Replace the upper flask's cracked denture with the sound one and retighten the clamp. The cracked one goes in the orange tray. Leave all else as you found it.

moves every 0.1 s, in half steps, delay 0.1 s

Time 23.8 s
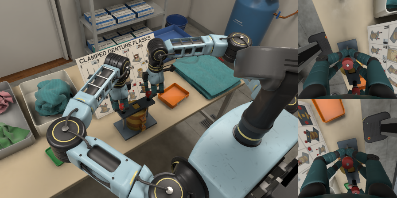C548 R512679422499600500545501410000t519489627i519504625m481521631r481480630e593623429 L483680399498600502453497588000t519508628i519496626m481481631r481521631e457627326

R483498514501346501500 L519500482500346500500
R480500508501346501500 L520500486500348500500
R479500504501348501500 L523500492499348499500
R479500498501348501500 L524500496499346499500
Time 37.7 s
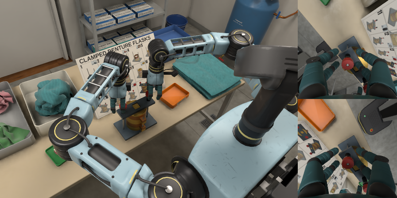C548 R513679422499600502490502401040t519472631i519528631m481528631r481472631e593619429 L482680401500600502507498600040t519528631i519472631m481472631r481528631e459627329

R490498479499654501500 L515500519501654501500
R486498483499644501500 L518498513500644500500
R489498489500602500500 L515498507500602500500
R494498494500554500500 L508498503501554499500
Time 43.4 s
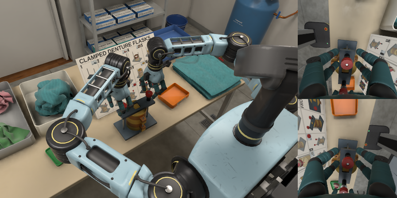C548 R512678422498600501554502416040t519472631i519528631m481529631r481472631e593622429 L483680399498600502443498582040t519528631i519472631m481471631r481529631e457628327

R505498476500654500500 L501500521501652501500
R499500476500654500500 L507500521501652501500
R493500476497652500500 L511500520501654501500e515492521
R489498477499652501500 L514500517500654500500e514494517
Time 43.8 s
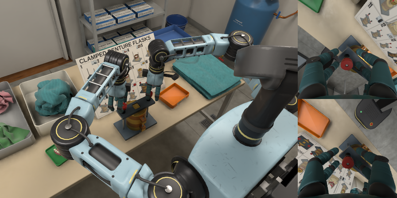C548 R514678422499600503468502405040t519472631i519528631m481528631r481471631e593620429 L482680403500600503529497596040t519528631i519472631m481471631r481529631e459628330

R486496483500644500500 L514498512500644500500
R489498489500604500500 L513498504501602501500
L507498502501554501500
L504498499
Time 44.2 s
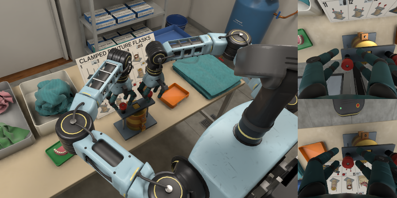C548 R515678421501600502409502459040t519472631i519528631m481528631r481471631e591619428 L484680405502600501590498544040t519528631i519472631m481471631r481529631e461627333

hold
hold
hold
Rt500513500i500488500m500488500r500512500 Lt500488500i500512500m500512500r500488500
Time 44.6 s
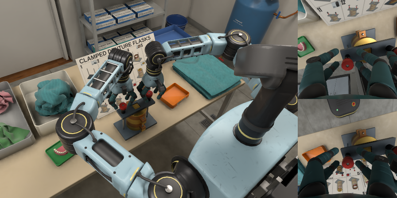C548 R515678420501600502406502466040t519472631i519528631m481528631r481471631e590619428 L484680405502600502593498536040t519528631i519472631m481471631r481529631e461627333

R501498499500498500500 L500498497500498500500
R501500499t500509499i500488500m500488500r500512500 Lt500488500i500512500m500512500r500488500
R503500500500488500500t500504500i500495500m500501500r500499500 L500498497500488500500t500499499i500502499m500502499r500497499
R508502503500448500500t500502499i500499499m500495498r500504498 L494498494500448500500t500498498i500505497m500508497r500491497
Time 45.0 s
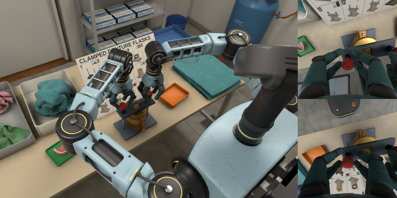C548 R514678420501600502406502465016t519484631i519517631m481523632r481478632e590619428 L484680405502600502593498537016t519516631i519484631m481479632r481522632e461627333

R514502509500402500500t500506498i500494497m500489496r500511496 L489498489500400500500t500495497i500511495m500515494r500484494
R515500513500368500500t500510496i500487495m500481494r500518494 L486498483500368500500t500491496i500514493m500519492r500481492
R514498517500352500500t500511495i500484493m500477492r500521492 L488498479500354500500i500511495
R511498520500348500500m500478492 L490498476500348500500t500497499i500505498
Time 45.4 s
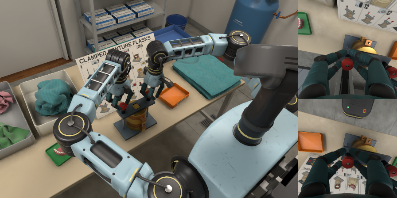C548 R514678422500600502439501421000t519492628i519508628m481522631r481481631e592620429 L482680403501600503559497581000t519510627i519494626m481480631r481521631e460627331

R508498520500346500500i500493497 L495496474500346500500m500517493r500482493
R503500520501348501500t500503499i500494497e497504500 L502496473500346500500i500501500
R497500520501348501500 L509498475500348500500
R493498518503348500500 L514498478500348500500
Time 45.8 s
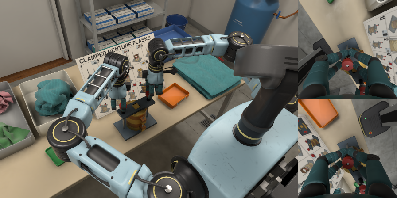C548 R513678422498600501524501403000t519494627i519506627m481521631r481481631e594622429 L482680400499600503473497596000t519509627i519495625m481480631r481521631e458628327

R488498517503346500500 L517498480500348500500e496496493
R484496512501346499500 L520496483499346499500e497492494
R483496508500346500500 L524496488499346499500
R480496503501348501500 L524498493499346499500
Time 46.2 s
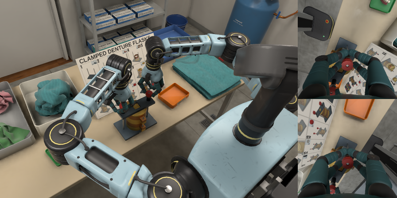C548 R511678421499600499591501458000t519494628i519506627m481521631r481481631e591622429 L484680398497600501408497539000t519509627i519495625m481480630r481520631e457627325

R479496498501348501500 L525498498500348500500
R479496493501346501500 L525498503500348500500
R482496490500354500500 L523498506500354500500
R489496491500396500500 L515498504501396499500
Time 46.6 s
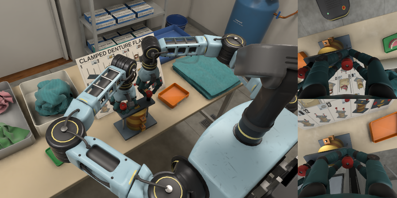C548 R511678420500600499589501545000t519494628i519506627m481521631r481480631e588623428 L488680398498600498412497453000t519509627i519495625m481479631r481520631e457627327

L510498502501444499500
R499496499500480503500
hold
hold
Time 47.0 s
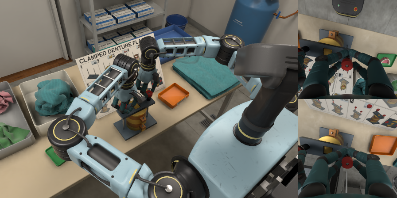C548 R512678419500600498569501572000t519494628i519506627m481520631r481480631e586624427 L489680399499600498433498426000t519509627i519495625m481479631r481519630e458627328

R500498500500500500500
hold
hold
hold
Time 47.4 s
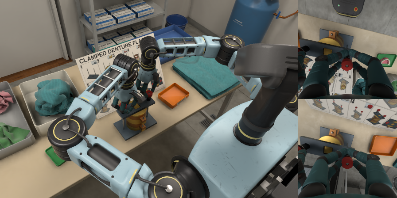C548 R512678419500600498568502573000t519494628i519506627m481520631r481480631e586624427 L489680399499600498433498425000t519509627i519495625m481479631r481519630e458627328

R501498499500500500500 L501498499500500500500
hold
hold
hold
R501498499
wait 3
R500498500500502500500 L501498499500502500500
R501498501501514501500t500499500i500500499m500485494r500515494 L500498497500512500500t500503501i500496502m500513496r500488496
R508498506501554501500t500488502i500511503m500497498r500503498 L494498494500554500500t500511503i500486504m500503499r500499499
R515498510501600501500t500480503i500520504m500506500r500494500 L487498490500600500500t500517503i500478505m500494500r500507500
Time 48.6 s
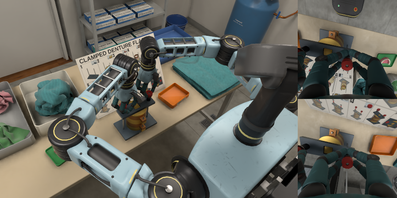C548 R512678419500600498570502571000t519493628i519506627m481520631r481480631e586624427 L489680399499600498432498427000t519510628i519495626m481479631r481520631e458627328

R520498509500634500500t500481503i500520504m500508500r500492500 L480496488501634501500t500515502i500480504m500493500r500508500
R523498506500648500500m500508500r500493500 L478496491501648501500t500509501m500492500r500508500
R525498500499652499500m500505500 L477498497500652503500i500494501m500496501r500504501
R527498493499652499500t500499500m500501500r500499500 L480498503499652501500
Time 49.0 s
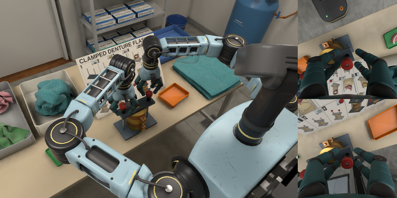C548 R511678421498600499599502512036t519473631i519525631m481527631r481473631e589624428 L486680397498600499401498485037t519527631i519474631m481473631r481527631e457627326

R524500490499654499500 L482500507499652501500
R520500486500652500500e514490503 L484500512500652500500m500501500
R516500482500654500500 L486500517501654501500r500499500
R512498478500652500500 L488500520501654501500
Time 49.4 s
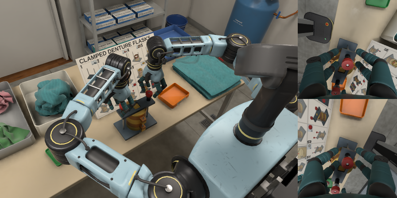C548 R512678422498600500572502430039t519472631i519528631m481528631r481472631e593623429 L483680398498600501426498568040t519528631i519472631m481471631r481529631e457628326

R507498473499652499500 L494498520501654501500
R502500473499652499500 L500498520500652500500
R498500475499654499500 L505498520500652500500
R493500476500654500500 L511498520500652500500
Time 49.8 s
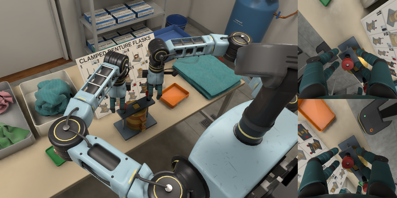C548 R513678422499600502490502400039t519472631i519528631m481528631r481472631e593622429 L482680401500600502507498600040t519528631i519472631m481472631r481528631e458628329

R488500479500652500500e486490494 L517498517503652500500
R486500483499644501500e482484493 L520498514503644500500
R489498489499602501500e482484493 L515498507503604500500
R494498494500556500500 L508498503500556500500
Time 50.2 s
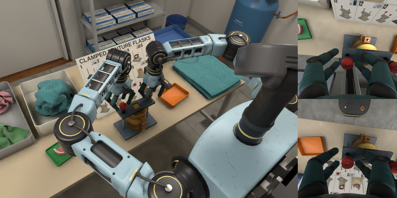C548 R514678421501600502417502445039t519472631i519528631m481528631r481472631e591620429 L483680404502600502582497558040t519528631i519472631m481472631r481528631e461628332

L504498499
hold
hold
hold
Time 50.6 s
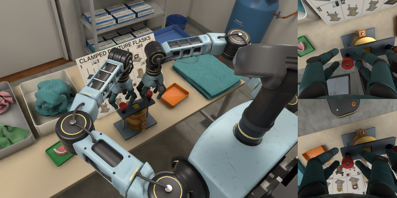C548 R514678421501600502406502467039t519472631i519528631m481528631r481472631e590619428 L484680405502600501593497536040t519528631i519472631m481472631r481528631e461628333

Rt500512500i500488500m500488500r500512500 Lt500488500i500512500m500512500r500487500
R503498497500498500500 L501500499500498500500
R503498497500496500500t500512500i500488500m500488500r500512500 L500500497500496500500t500488500i500512500m500512500r500488500
R503498497500488500500t500499499i500499499m500497499r500502499 L497500497501488501500t500500499i500503498m500505498r500495497
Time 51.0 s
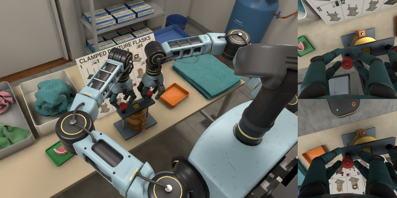C548 R514678421501600502406502466020t519482631i519519631m481522632r481478632e590619428 L484680405502600501593497536021t519518631i519481631m481478632r481522632e461628333

R507500502500448500500t500500498i500496497m500491496r500508496 L492502494501448501500t500499498i500507496m500512495r500488495
R514500506500400500500t500504496i500490494m500484493r500515493 L486502488500402500500t500495496i500512493m500518492r500481491
R517498512500366500500t500508496i500487494m500481492r500518493 L483500483500366500500t500493496i500512494m500519492r500480492
R517498517500352500500 L485498479500352500500t500495498i500508497m500518493e488496481
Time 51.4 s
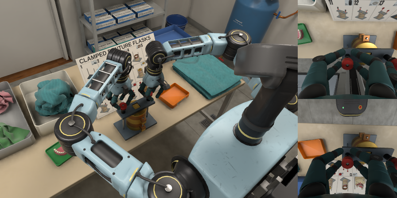C548 R514678421501600502424502435009t519486628i519511628m481522631r481479630e591619428 L483680404502600502575497567007t519513628i519491627m481480631r481521631e461628332

R512498519500350500500t500503499i500495498 L490498476500348500500i500503499e488496481
R507498521500348500500i500499500 L495498474500348500500e489496483
R501498521500348500500 L502498473500348500500e489500483
R495496521501346501500 L506498475500348500500e490500484
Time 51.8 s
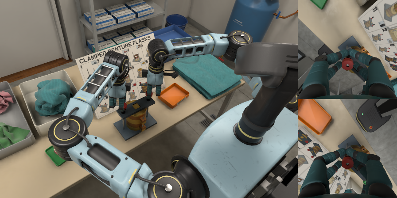C548 R513678422499600501502501400000t519490627i519505625m481522631r481480630e593621429 L482680401499600503496497600000t519510627i519495625m481480631r481521631e458628328

R491496520501348501500 L510498476500346500500e494498491
R488496517501348501500 L516498479499346499500
R486494514501348501500 L520498483499346499500
R481492510501346501500 L521496488499348499500
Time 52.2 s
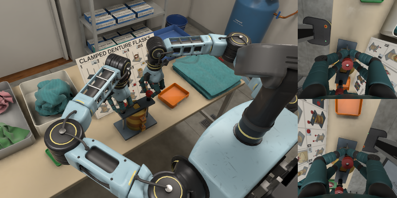C548 R512678421498600499579501439000t519490627i519505625m481521631r481479630e592622429 L484680398497600502419497559000t519510627i519495625m481480631r481521631e457627325

R480494505501346501500 L524494493499348499500
R480496500501346501500 L524494499500348500500
R480498494501348501500 L524494505500346500500
R482498490501356501500m500483494 L522494509500354500500
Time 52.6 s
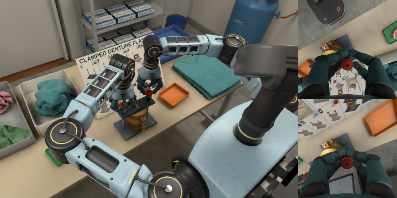C548 R512677420499600498597501524000t519490627i519505625m481520630r481479631e589623428 L487679398497600499404497474000t519510627i519495625m481479631r481520631e457627326

R487498493501398501500 L515496507500396500500
R493498496500444500500
R499498499 L503498500500480500500
hold
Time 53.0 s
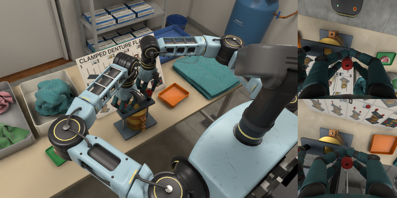C548 R512677420500600498569501572000t519490627i519505625m481520630r481478631e586624427 L489679399498600498432497426000t519510627i519495625m481479631r481520631e458627328

hold
hold
hold
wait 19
R501480499 L501482499
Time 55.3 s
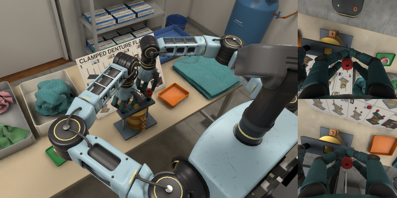C548 R512677420500600498568502573000t519490627i519505625m481520630r481478631e586624427 L489679399498600498433497426000t519510627i519495625m481479631r481520631e458627328

R504464499 L501468496
R520452497501506501500 L488462484
R543458495501512501500 L469470466
R576488493500522500500e570488518 L442494440
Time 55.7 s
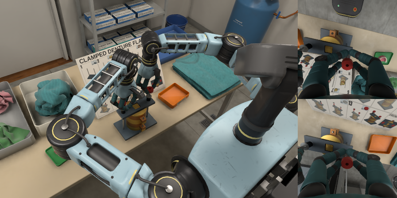C548 R513672420499600498570502572000t519490627i519505625m481520630r481479631e587622428 L487674398498600498433497425000t519510627i519495625m481479631r481520631e458625327

R602524493500534500500 L421520418e458506410
R608566493499546499500 L408542405
R598594494499554499500 L405552402
R576616495497558497500 L405562405
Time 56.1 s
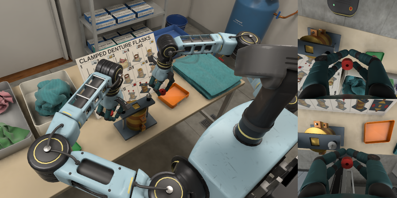C548 R528677419498600499583502556000t519490627i519505625m481520630r481479631e601622431 L474678385498600498433498426000t519510627i519495625m481480631r481520631e451626313

R555626497499558499500 L407568409
R540632498499556499500 L408572414
R528634498500550500500 L412576415
R520624500500538500500 L416578420
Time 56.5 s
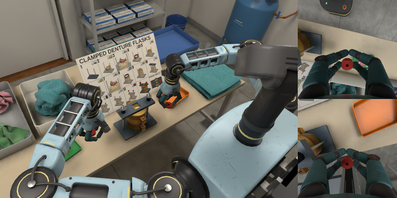C548 R536698419499600499597502526000t519490627i519505625m481520630r481479631e611631432 L458689370499600498433498426000t519510627i519495625m481480631r481520631e448631294

R513608499500524500500 L418582421
R507580499500512500500 L419586422
R503556497 L421588424
R501536496501502501500 L434588435
